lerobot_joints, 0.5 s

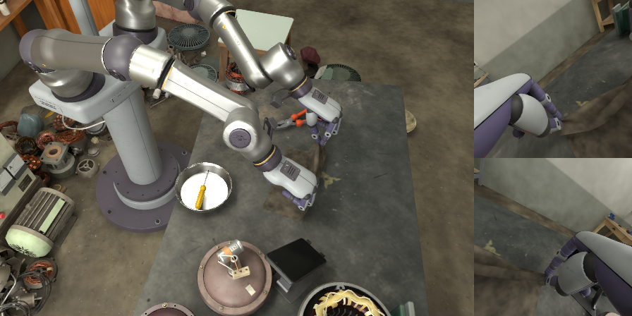R joints 0 65 53 -43 21 32, 807 -254 80, 14 5 -99, 99 -7 14, 0, tips 17 43 136, 23 57 138, 5 33 83, -11 28 74. L joints -23 81 41 -65 33 67, 796 -46 80, 19 -6 -98, -98 -5 -18, 0, tips 16 -39 138, 23 -53 137, 6 -33 81, -11 -28 70. Camera 876 -725 833, -28 54 -79, 90 44 -1
{"right_j1.pos": -0.3, "right_j2.pos": 64.9, "right_j3.pos": 52.5, "right_j4.pos": -43.2, "right_j5.pos": 21.1, "right_j6.pos": 32.2, "right_grip.pos": 0, "right_thumb_x.pos": 16.6, "right_thumb_y.pos": 43.5, "right_thumb_z.pos": 136.4, "right_index_x.pos": 22.9, "right_index_y.pos": 57.3, "right_index_z.pos": 137.6, "right_middle_x.pos": 5.5, "right_middle_y.pos": 32.6, "right_middle_z.pos": 82.7, "right_ring_x.pos": -11.0, "right_ring_y.pos": 28.1, "right_ring_z.pos": 74.5, "left_j1.pos": -23.1, "left_j2.pos": 80.5, "left_j3.pos": 41.0, "left_j4.pos": -64.6, "left_j5.pos": 32.5, "left_j6.pos": 66.7, "left_grip.pos": 0, "left_thumb_x.pos": 16.2, "left_thumb_y.pos": -39.4, "left_thumb_z.pos": 138.1, "left_index_x.pos": 22.5, "left_index_y.pos": -52.6, "left_index_z.pos": 137.2, "left_middle_x.pos": 5.5, "left_middle_y.pos": -32.6, "left_middle_z.pos": 81.2, "left_ring_x.pos": -11.0, "left_ring_y.pos": -27.8, "left_ring_z.pos": 70.1}

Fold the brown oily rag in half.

{"right_j1.pos": -0.4, "right_j2.pos": 64.7, "right_j3.pos": 51.2, "right_j4.pos": -31.7, "right_j5.pos": 34.2, "right_j6.pos": 23.1, "right_grip.pos": 0, "right_thumb_x.pos": 17.6, "right_thumb_y.pos": 49.5, "right_thumb_z.pos": 134.9, "right_index_x.pos": 22.9, "right_index_y.pos": 52.3, "right_index_z.pos": 135.6, "right_middle_x.pos": 5.5, "right_middle_y.pos": 32.6, "right_middle_z.pos": 82.7, "right_ring_x.pos": -11.0, "right_ring_y.pos": 28.1, "right_ring_z.pos": 72.5, "left_j1.pos": -24.7, "left_j2.pos": 82.5, "left_j3.pos": 33.9, "left_j4.pos": -41.1, "left_j5.pos": 43.1, "left_j6.pos": 46.3, "left_grip.pos": 0, "left_thumb_x.pos": 17.6, "left_thumb_y.pos": -56.9, "left_thumb_z.pos": 132.7, "left_index_x.pos": 21.6, "left_index_y.pos": -41.2, "left_index_z.pos": 132.2, "left_middle_x.pos": 5.5, "left_middle_y.pos": -32.4, "left_middle_z.pos": 78.4, "left_ring_x.pos": -10.9, "left_ring_y.pos": -28.0, "left_ring_z.pos": 70.4}
